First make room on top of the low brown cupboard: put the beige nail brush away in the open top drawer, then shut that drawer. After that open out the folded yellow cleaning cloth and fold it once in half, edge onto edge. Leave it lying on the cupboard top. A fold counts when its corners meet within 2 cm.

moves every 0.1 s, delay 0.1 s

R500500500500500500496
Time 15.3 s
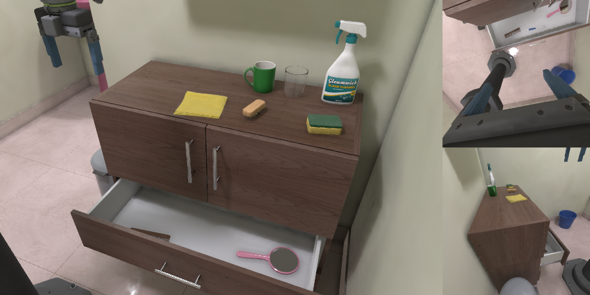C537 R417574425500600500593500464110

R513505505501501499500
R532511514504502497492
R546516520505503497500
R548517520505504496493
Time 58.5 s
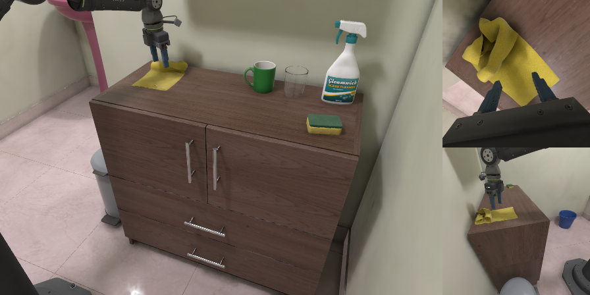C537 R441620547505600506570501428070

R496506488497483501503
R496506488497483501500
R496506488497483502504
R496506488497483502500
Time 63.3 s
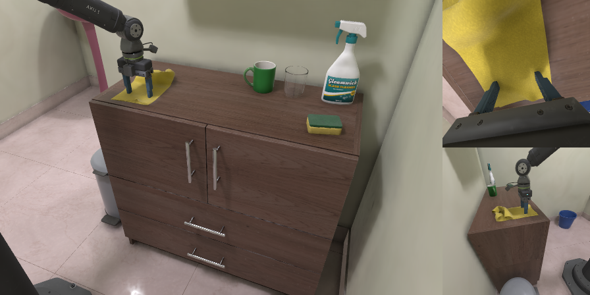C537 R426633511500600501593500463077

hold
R492487495499497500495
R483477491499493499490
R480480489500489499486
R481493488499486499477
R481498488499485499500
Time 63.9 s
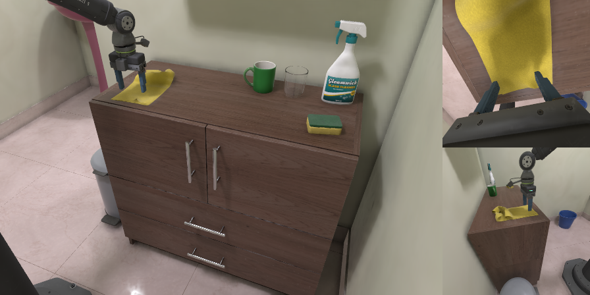C537 R420627507501600500597499475069

R481500489499485499486
R482501488499485500500
R483501489499487500500
R489500493500492500500
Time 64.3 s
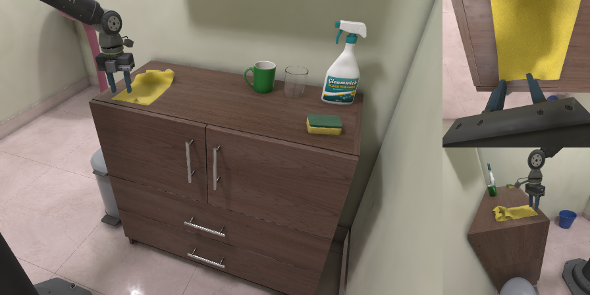C537 R412627502502600499600498497044

R496500498500497500500
hold
hold
R500506501
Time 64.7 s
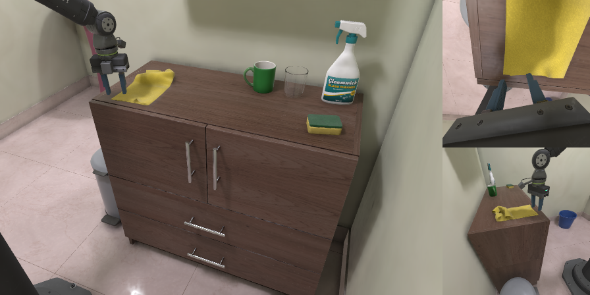C537 R410627501502600499600498502044

R499512501501500501500
R499514501
R499513501
R500508501500500501500
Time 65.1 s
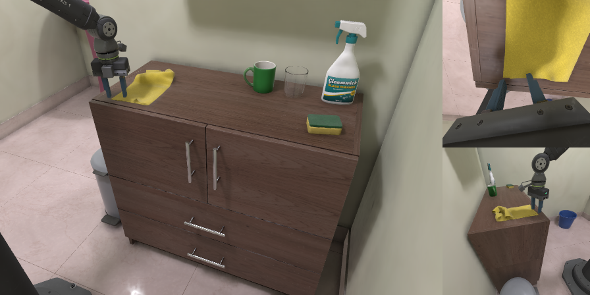C537 R409631501501600500600499502044

hold
R500500500
hold
hold
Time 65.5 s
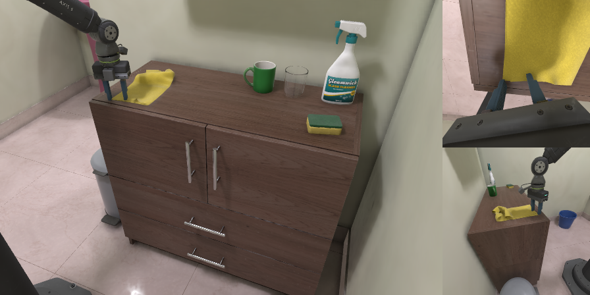C537 R409633501501600500600499502044

hold
R500501500
hold
R500502500500500500493
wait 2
